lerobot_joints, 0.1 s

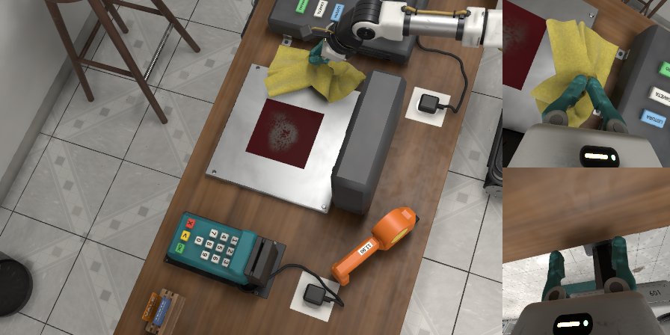R joints -41 21 -9 104 4 55 31, 399 46 53, 0 0 -100, 0 -100 0, 72. L joints 29 70 45 32 136 -50 3, 723 368 73, 57 10 -81, 17 -99 0, 1. Torso joints 611. Camera 437 1037 1256, 26 -29 -92, -92 -36 -14
{"right_j1.pos": -41.1, "right_j2.pos": 21.2, "right_j3.pos": -8.9, "right_j4.pos": 104.2, "right_j5.pos": 3.9, "right_j6.pos": 54.9, "right_j7.pos": 30.6, "right_grip.pos": 100, "left_j1.pos": 29.2, "left_j2.pos": 70.5, "left_j3.pos": 45.0, "left_j4.pos": 31.9, "left_j5.pos": 135.9, "left_j6.pos": -50.5, "left_j7.pos": 3.4, "left_grip.pos": 1, "t1.pos": 610.6}

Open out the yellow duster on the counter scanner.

{"right_j1.pos": -41.1, "right_j2.pos": 21.2, "right_j3.pos": -8.9, "right_j4.pos": 104.2, "right_j5.pos": 3.9, "right_j6.pos": 54.9, "right_j7.pos": 30.6, "right_grip.pos": 100, "left_j1.pos": 28.6, "left_j2.pos": 72.3, "left_j3.pos": 46.7, "left_j4.pos": 29.5, "left_j5.pos": 137.3, "left_j6.pos": -58.7, "left_j7.pos": -2.6, "left_grip.pos": 0, "t1.pos": 610.5}
